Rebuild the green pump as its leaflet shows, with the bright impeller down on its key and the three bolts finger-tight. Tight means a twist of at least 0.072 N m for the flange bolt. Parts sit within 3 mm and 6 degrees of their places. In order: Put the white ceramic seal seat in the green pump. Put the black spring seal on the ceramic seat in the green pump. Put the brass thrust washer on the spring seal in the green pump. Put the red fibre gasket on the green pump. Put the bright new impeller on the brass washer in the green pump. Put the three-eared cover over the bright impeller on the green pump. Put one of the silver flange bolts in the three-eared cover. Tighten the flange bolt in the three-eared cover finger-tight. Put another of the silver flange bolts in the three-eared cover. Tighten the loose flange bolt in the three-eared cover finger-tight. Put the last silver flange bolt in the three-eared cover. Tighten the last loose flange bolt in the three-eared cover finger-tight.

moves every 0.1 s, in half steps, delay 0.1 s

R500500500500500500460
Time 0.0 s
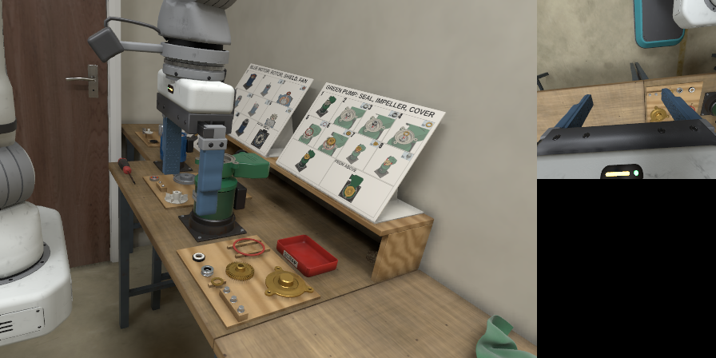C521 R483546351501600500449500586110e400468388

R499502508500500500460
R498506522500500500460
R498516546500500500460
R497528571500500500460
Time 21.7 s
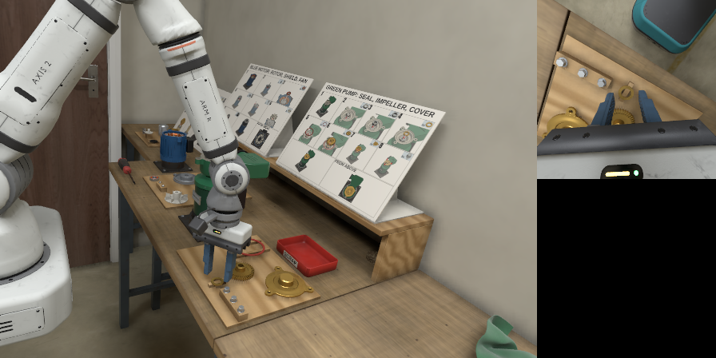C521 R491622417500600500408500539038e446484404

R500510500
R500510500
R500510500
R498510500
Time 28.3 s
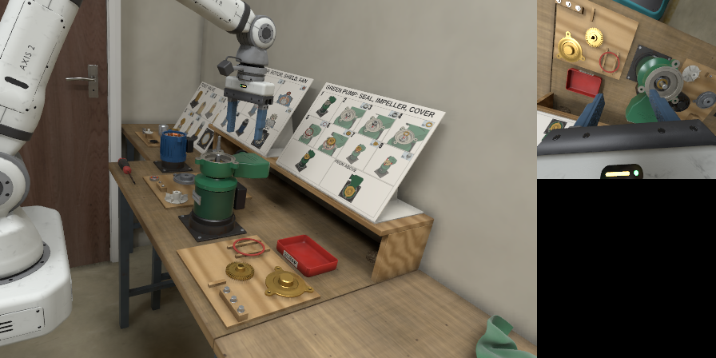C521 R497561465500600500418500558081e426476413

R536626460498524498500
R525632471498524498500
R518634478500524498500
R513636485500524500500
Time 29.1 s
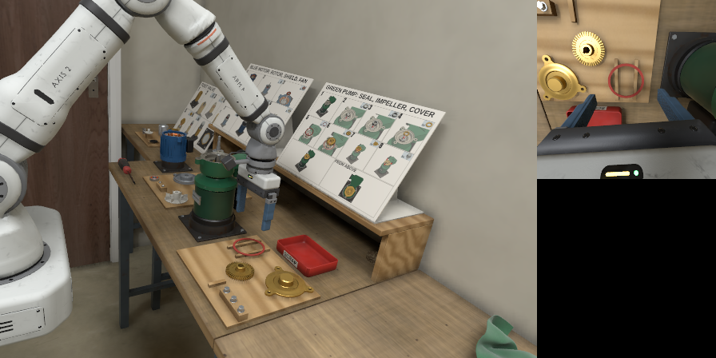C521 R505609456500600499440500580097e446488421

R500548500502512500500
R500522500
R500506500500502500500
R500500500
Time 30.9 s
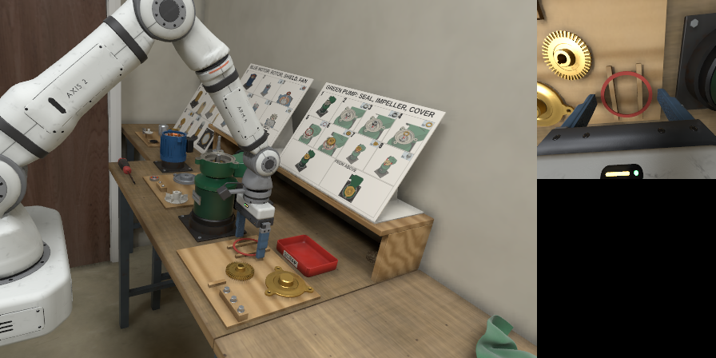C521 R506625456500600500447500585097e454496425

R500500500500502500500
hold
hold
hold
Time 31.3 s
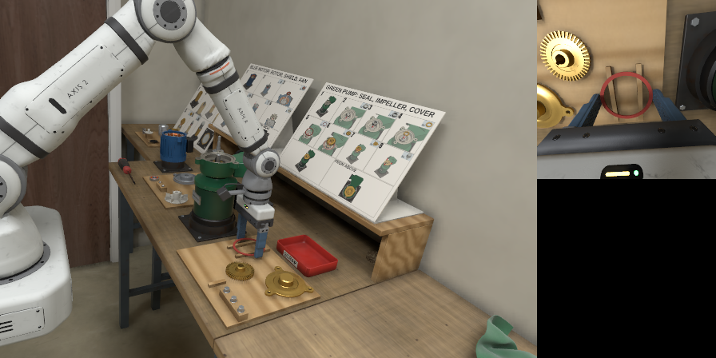C521 R506626456500600500448500585082e454496425

R500500500500500500494
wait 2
R500484500
R500464500
R498434500
R498410500
R496388504
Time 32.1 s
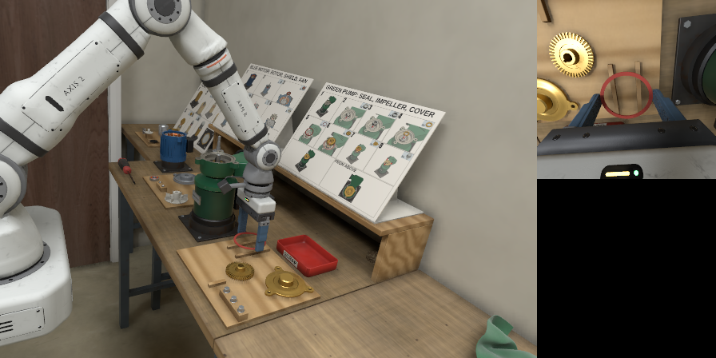C521 R506619456500600500448500585082e451493424

R493374507
R489370511
R487370513
R482372520
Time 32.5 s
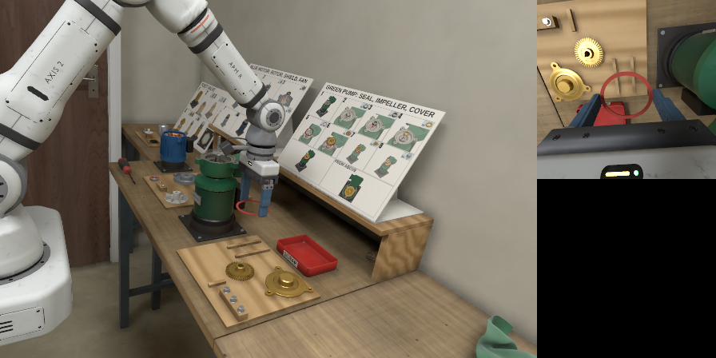C521 R504595457500600500448500585082e439483418

R476374526
R467380535
R458390546
R444412562
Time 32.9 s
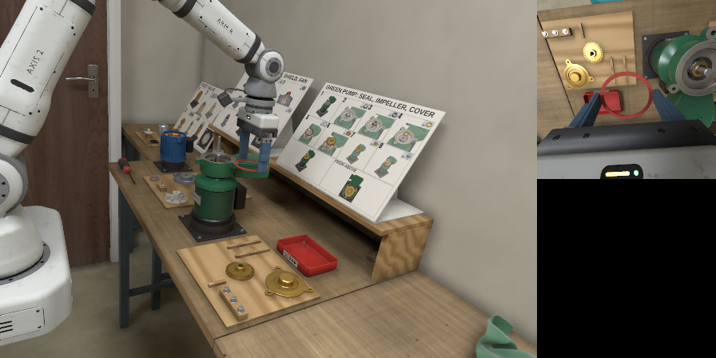C521 R500570462500600500448500585082e428477414

R431440575500500500500
R423488582
R427530579500500500500
R444562562
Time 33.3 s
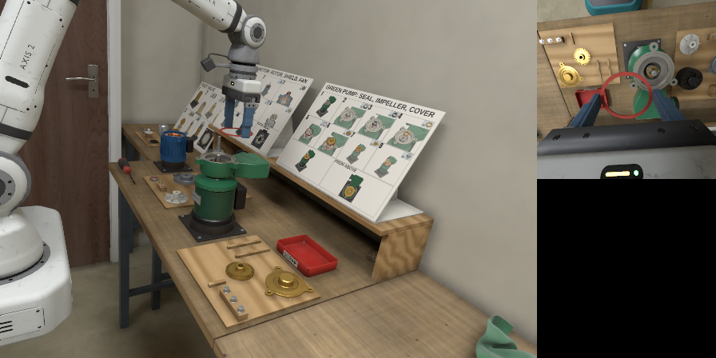C521 R484558478500600500447500585082e420475417

R464572542
R482562520
R491544509
R496522502
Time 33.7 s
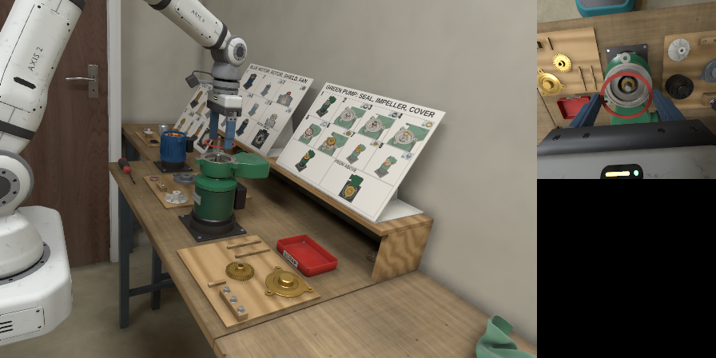C521 R478571486500600500448500585082e421477422

hold
hold
hold
R502504498
R502510498
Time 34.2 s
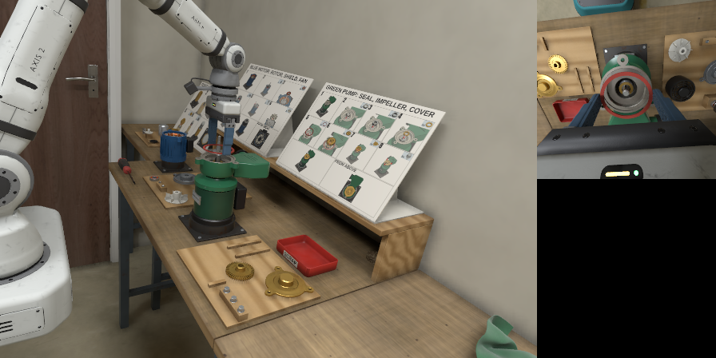C521 R477573486500600500448500585082e421477422

R500516500
R500518500
R500516500
R500512498
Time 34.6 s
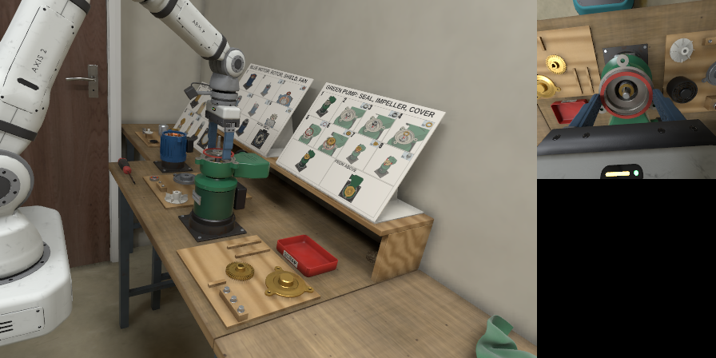C521 R478577486500600500448500585082e422478423

R500508500
hold
R500502500
hold
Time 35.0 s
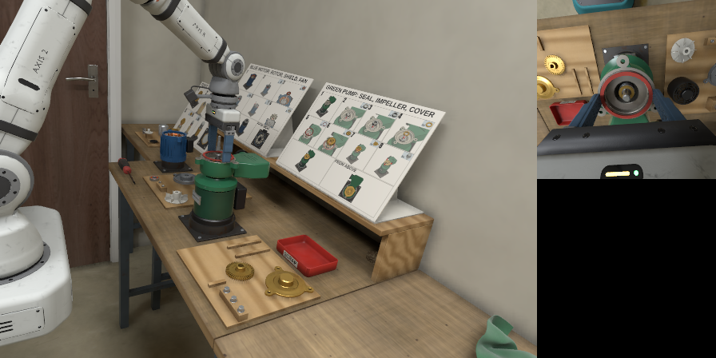C521 R478578486500600500448500585082e423478423

hold
hold
R500500500500500500514
hold
hold
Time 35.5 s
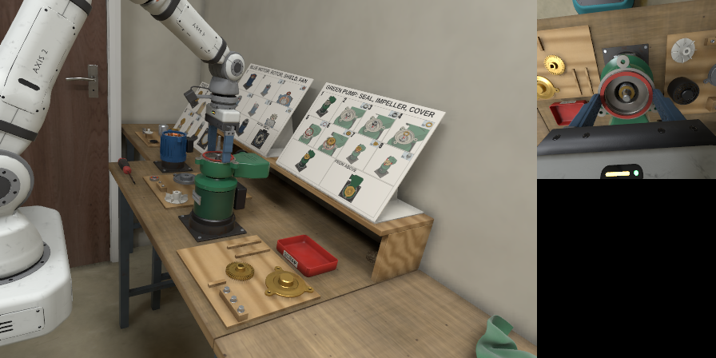C521 R478578485500600500448500585088e423478423

hold
hold
hold
R500492498
R502478496
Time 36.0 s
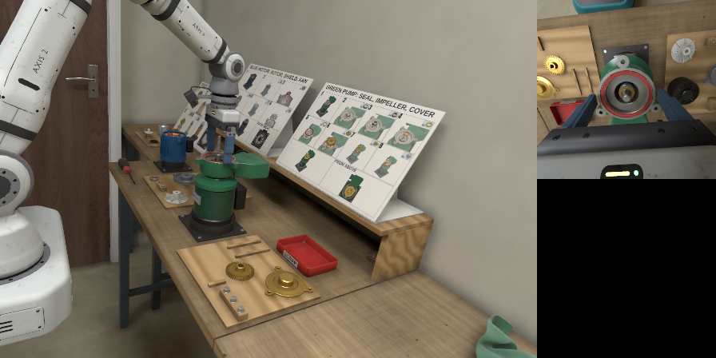C521 R478578485500600500448500585096e423478423

R510466477
R523460446
R538466414500500500460
R548478391500500500460
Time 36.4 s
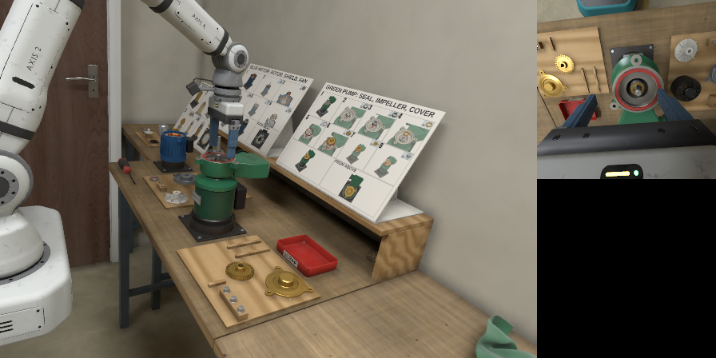C521 R481571479500600500448500585096e421476419

R551498379500500500460
R552516374498500500460
R551538381498500500460
R548562391
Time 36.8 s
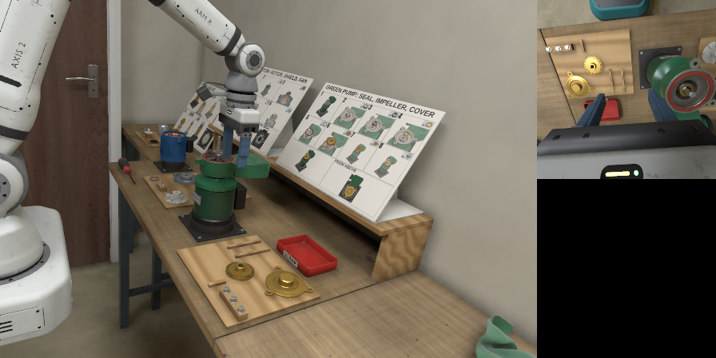C521 R491572455500600500448500585063e421474409

R541586404
R534602418
R526616435500498500500
R520626452
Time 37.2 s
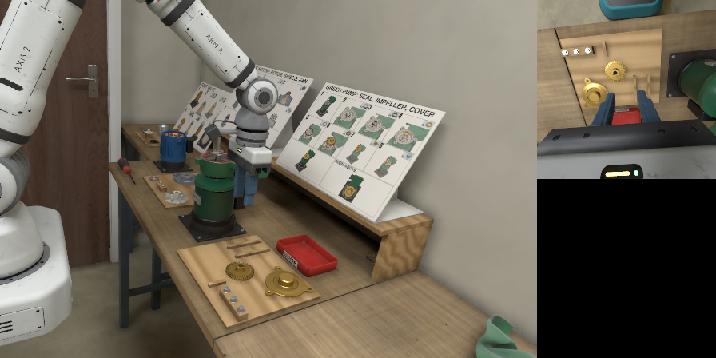C521 R499589436500600500448500585036e429476406

R513624469
R508614481
R503590492
R500562496
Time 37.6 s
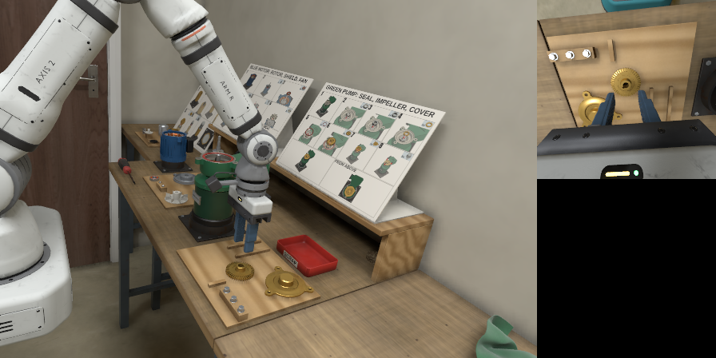C521 R502613430500600500447500585036e443483409

R500536500
hold
R500504500
hold
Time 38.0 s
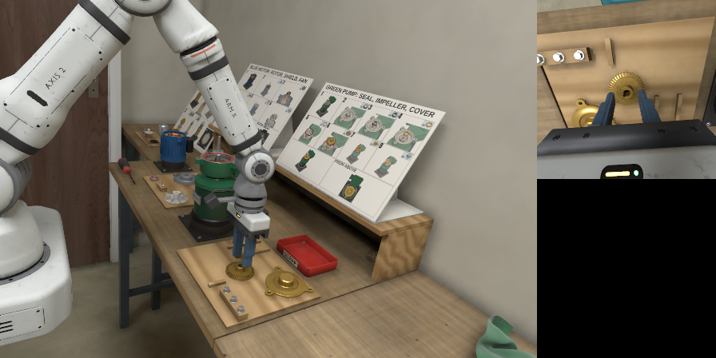C521 R502619430500600500447500585036e449487411

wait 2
R500504500
R500508500
R500510500
R500510500
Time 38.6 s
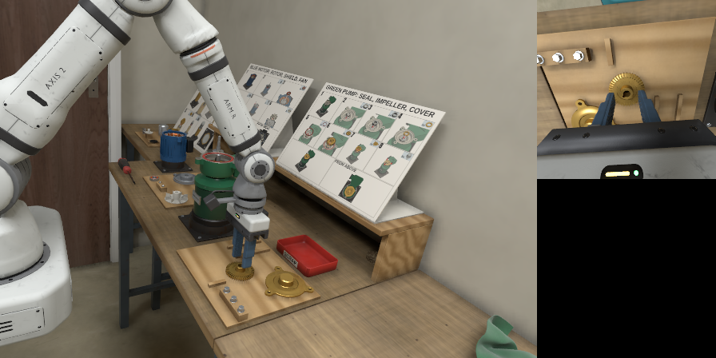C521 R502620430500600500447500585036e449488411

R500510500
R500512500
R500510500
R498510500
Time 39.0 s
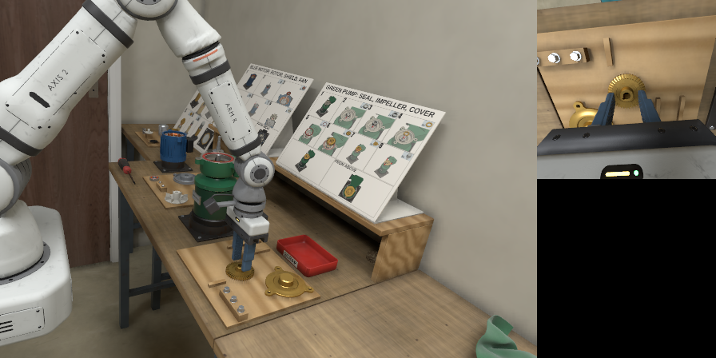C521 R502622430500600500447500585036e451489411

R498510500
R500510500500500500474
hold
R500502500
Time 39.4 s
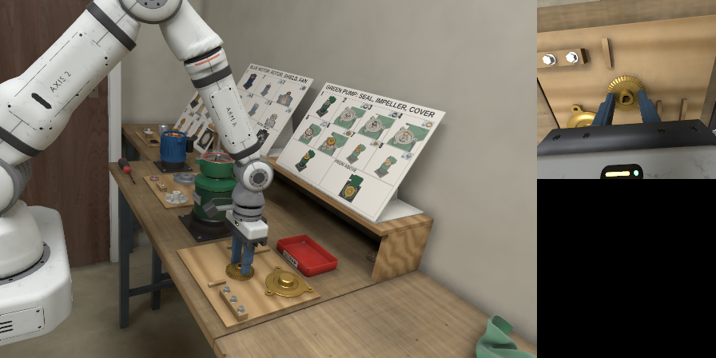C521 R502625430500600500447500585036e452490412

hold
hold
hold
hold
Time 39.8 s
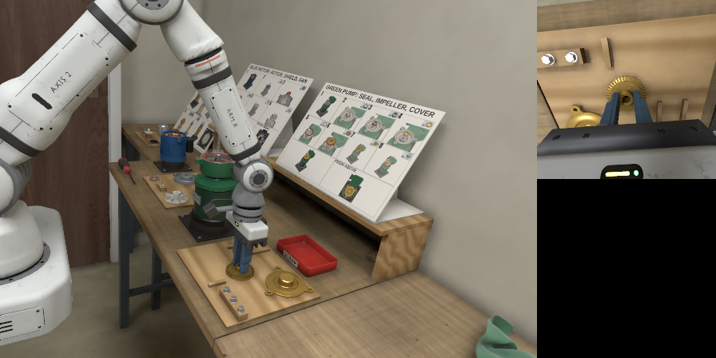C521 R502625430500600500447500585021e452490412

hold
R500482500500506500500
R500460500500512500500
R500426504500528500500
R497400508500544500500
R494378519500562500500
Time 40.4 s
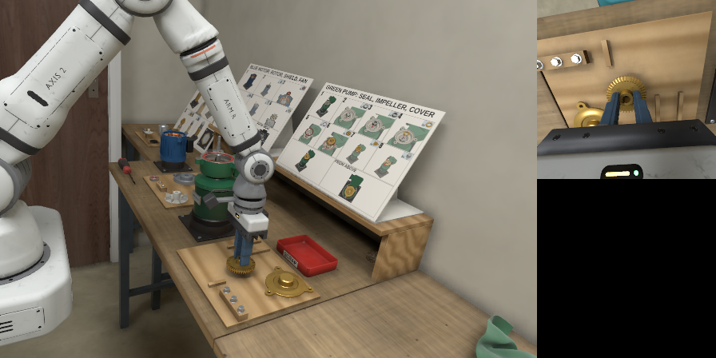C521 R502618430500600500455500589021e448486410

R487368527498574500500
R482368542498584500500
R475376557500590500500
R469388573500596498500
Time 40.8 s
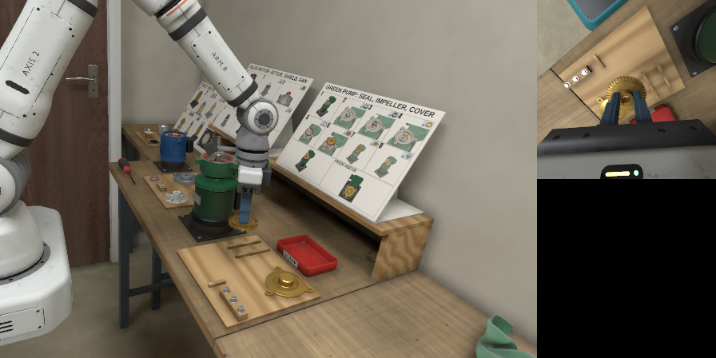C521 R499593436500600500502500600021e432477407

R464400588500600498500
R458418603500602500500
R452434611500600500500
R449456619500596500500
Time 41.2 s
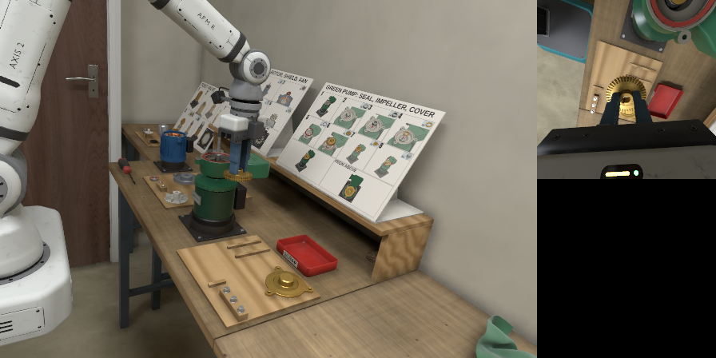C521 R492572452500600500565500576021e421474408

R448474624502592498500
R453496613502586500500
R459508596502576500500
R472520567500564500500
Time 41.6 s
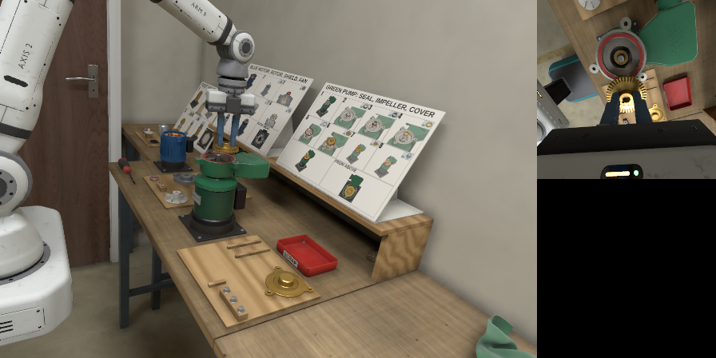C521 R482566476500600500597500523021e419475415

R484522542500552500500
R492518517502530500500
R498506504502512500500
hold
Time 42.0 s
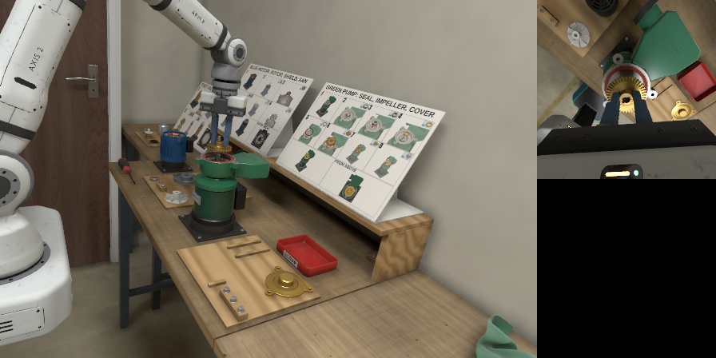C521 R478570486500600500599500486021e421477421

R500498500
hold
R500502500
R500506500
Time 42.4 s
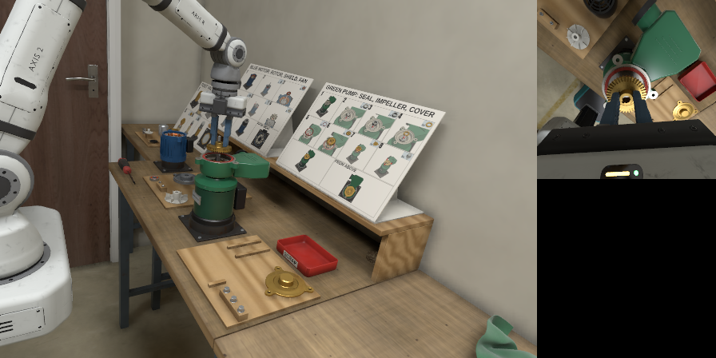C521 R478570486500600500599500486021e421477421

R500510500500498500500
R500510500
R500510500
R500510500
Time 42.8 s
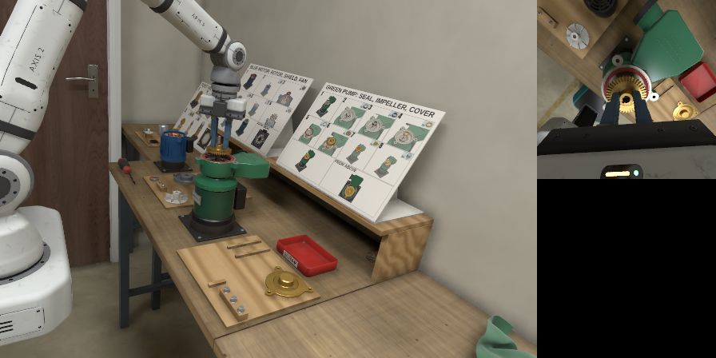C521 R478572486500600500599500487021e421477422

R500510500
R498510500
R498508500
R500510500
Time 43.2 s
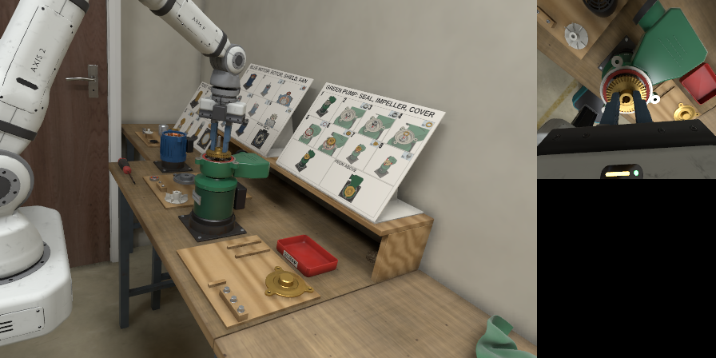C521 R478574486500600500599500486021e422477422

R500510500
R500510500
R500510500
R500510500
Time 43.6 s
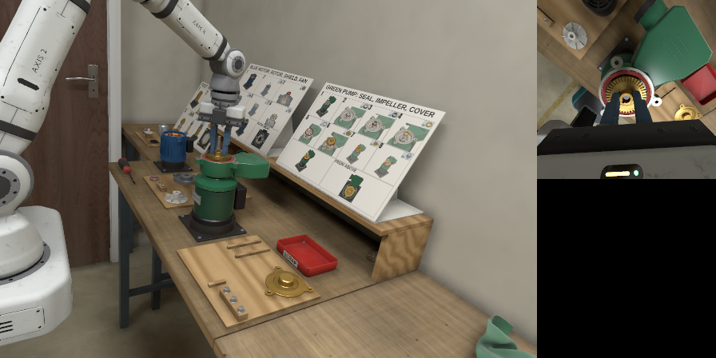C521 R478576486500600500599500486021e422478423

R500510500
R500510500
R500508500
hold
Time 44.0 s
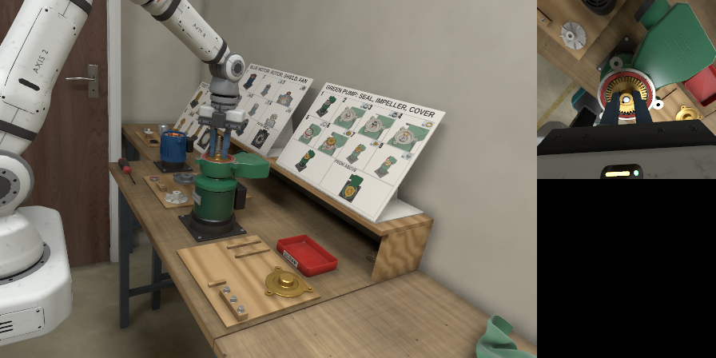C521 R478578486500600500599500486021e423478423

hold
R500498500
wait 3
R500500500500500500514
R500500500500500500511
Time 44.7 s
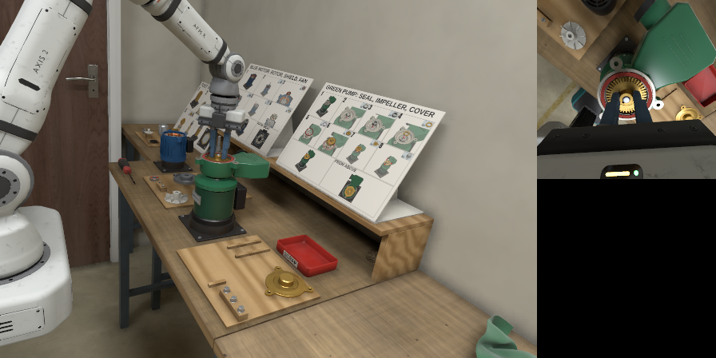C521 R478578486500600500599500486021e423478423

hold
hold
hold
hold
R500494500
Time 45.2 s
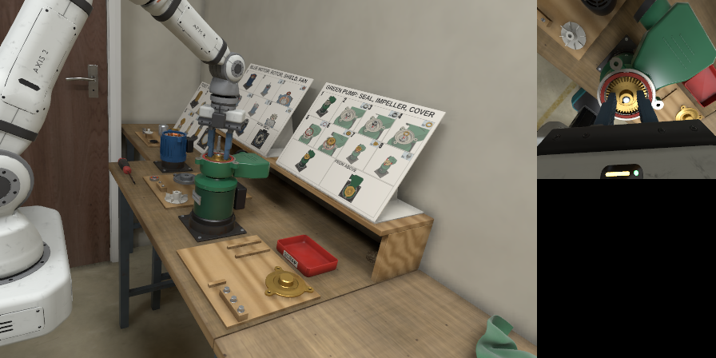C521 R478578486500600500599500486032e423478424

R500482500500498500500
R507466491500494500500
R523456470500484500500
R543458444500474500516
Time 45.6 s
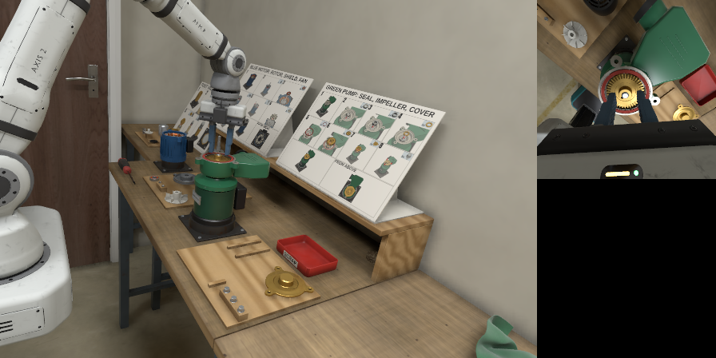C521 R479574485500600500599500489032e422478422

R562478418500464500500
R577502402500458500500
R582524396500452500500
R581538398498448500500
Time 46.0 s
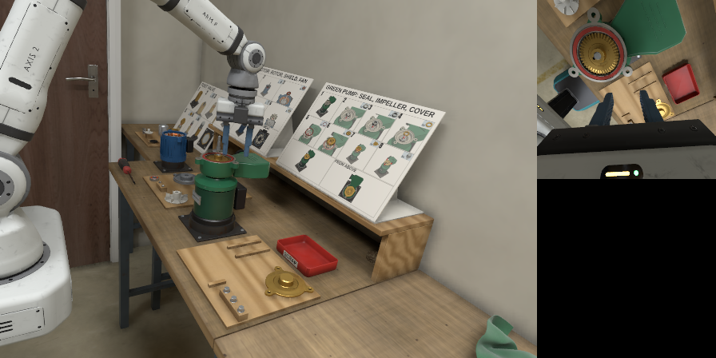C521 R492571468500600501599500515046e424476416

R579548400498444500500
R577556402500442500500
R575564404500442500500
R572570409500442500500
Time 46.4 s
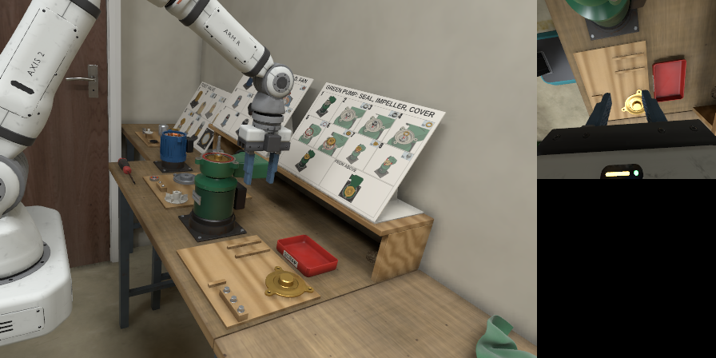C521 R510582446500600501583500555048e436480411

R568578415498442500500
R565586419500442500500
R557598428500444500500
R548602439500448498500
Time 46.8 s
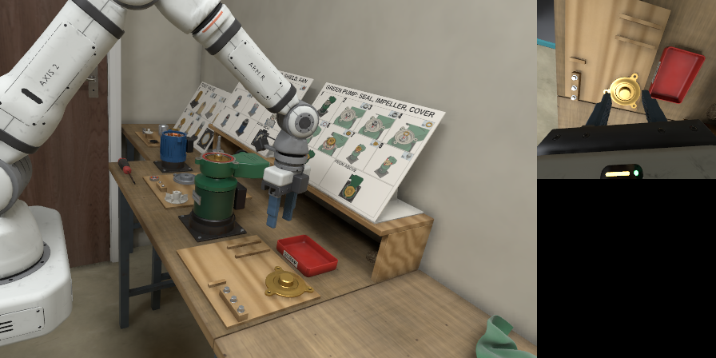C521 R523599430499600500555500583048e451488407

R534598457500454498500
R522584474500460498500
R509562487500466500500
R504540496498474500500
